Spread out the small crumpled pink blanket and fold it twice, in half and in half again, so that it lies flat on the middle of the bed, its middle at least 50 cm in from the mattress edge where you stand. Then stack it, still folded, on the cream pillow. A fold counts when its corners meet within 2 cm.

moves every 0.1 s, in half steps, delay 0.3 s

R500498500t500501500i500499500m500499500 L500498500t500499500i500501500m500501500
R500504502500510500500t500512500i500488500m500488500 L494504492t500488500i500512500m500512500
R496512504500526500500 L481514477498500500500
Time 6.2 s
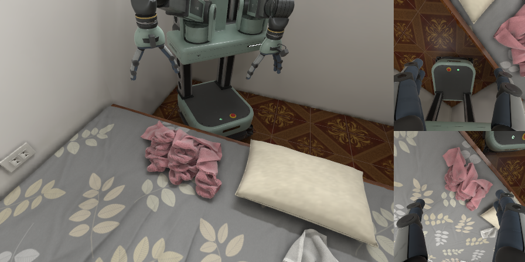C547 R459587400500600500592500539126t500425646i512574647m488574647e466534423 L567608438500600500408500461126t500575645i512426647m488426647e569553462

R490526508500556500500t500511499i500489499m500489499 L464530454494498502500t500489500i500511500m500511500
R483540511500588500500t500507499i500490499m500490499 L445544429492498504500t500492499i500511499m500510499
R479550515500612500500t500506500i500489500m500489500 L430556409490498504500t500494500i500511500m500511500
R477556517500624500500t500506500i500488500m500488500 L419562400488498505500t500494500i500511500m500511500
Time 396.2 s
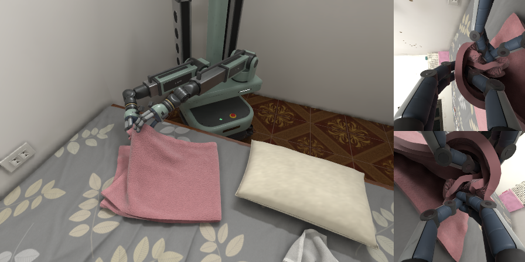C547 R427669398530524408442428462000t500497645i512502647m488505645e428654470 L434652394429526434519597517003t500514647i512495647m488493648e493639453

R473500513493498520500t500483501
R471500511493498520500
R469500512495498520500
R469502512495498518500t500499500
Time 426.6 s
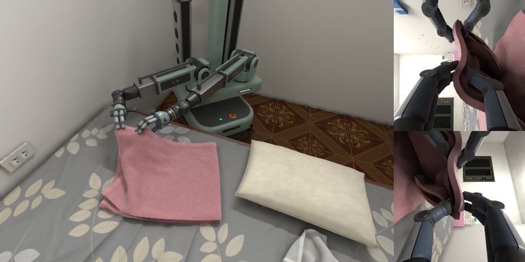C547 R413657399531500405505400501007t500488646i512512647m488512646e415656471 L433658396427501432503600498000t500511646i512494647m488493647e494657457

R500500500500500502500t500503498i500493499m500494499
R502498500t500502498i500492499m500493499
Ri500496498m500492499 Lt500470482i500522488
L500496500t500480488i500513492m500514492
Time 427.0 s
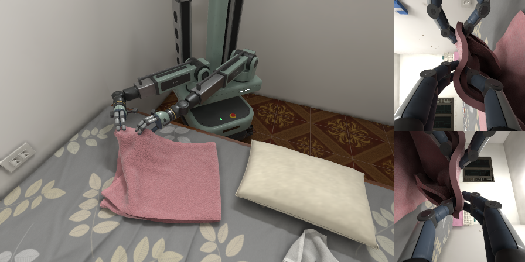C547 R413658398531500405506400502003t500490647i512510648m488510648e415657470 L433658396427501432503600498000t500511646i512494647m488493647e494657457

Ri500496498m500497498 L500494502t500499497i500495498m500496498
Rt500508496i500492497m500495497 Lt500513499i500482499m500483499
Rt500512495i500490496m500493496 L502494502t500516500i500480500m500482500
Rt500514494i500488495m500490495 L502494502t500517500i500482501m500482500
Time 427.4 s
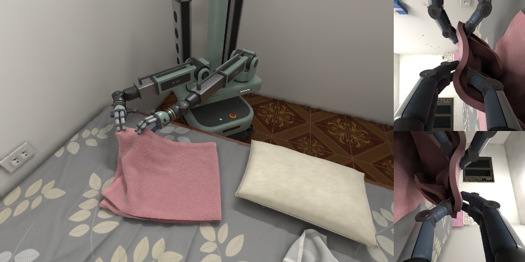C547 R413658398531500405507400502002t500487647i512508648m488506648e415657470 L433658396427501432503600498001t500511646i512494647m488493647e494657457

Ri500489496m500491496 L502494502t500511500i500492501m500492501
L502494502t500504499i500498500m500498500
L500494502t500499500i500501500
L500498504t500496500
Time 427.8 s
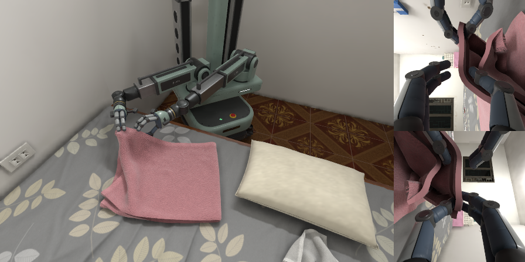C547 R413658398531500405507400502001t500488646i512507647m488506647e415657470 L433657396427501432503600498038t500529645i512474647m488474646e494656457

L500502508m500501500
L502506510
L502508510
L500510510
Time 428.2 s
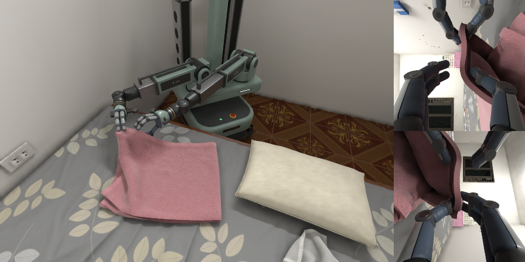C547 R413658398531500405507400502001t500488646i512506648m488506647e415657470 L433657397427501432503600498037t500528645i512474646m488474647e494656458

L500510510
L501508514
L501508518
L499506520
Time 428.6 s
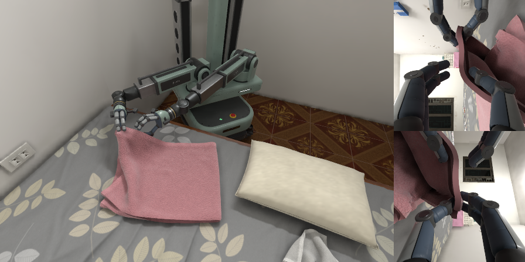C547 R413658398531500405507400502001t500488646i512506648m488506647e415657470 L433659399427501432503600498035t500527645i512475646m488475647e494657459

L499506520
L499506520
L501506520
L501502514
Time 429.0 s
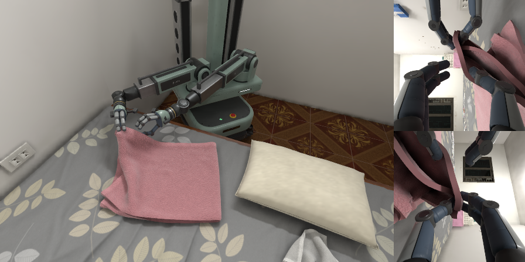C547 R413658398531500405507400502001t500488646i512506648m488506647e415657470 L433661402427501432503600498035t500527645i512475646m488475647e494659462

L500500508
hold
hold
hold
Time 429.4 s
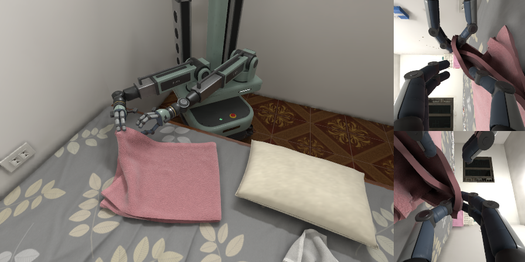C547 R413658398531500405507400502001t500488646i512506648m488506647e415657470 L433662405427501432503600498035t500527645i512475646m488475647e494659465

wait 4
R498498500500500502500 L500500500504500500500t500506500i500494500m500494500
R496498500498500504500 L496500500508500500500t500518500i500482500m500482500
R494498500498500506500 L494500498512500499500t500517500i500483500
R494498502498500508500 L494502498512500499500
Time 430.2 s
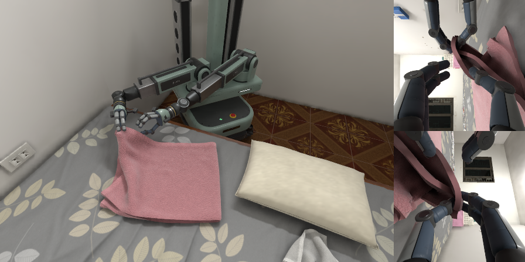C547 R413658398531500405507400502001t500488646i512506648m488506647e415657470 L433662405427501432503600498035t500527645i512475646m488475647e494660465

R494498502498500508500 L496502498512500499500
R494496502496500508500 L496504498512500501500
R494496500496500508500 L494504498512500501500
R494498500 L494504498514498499500
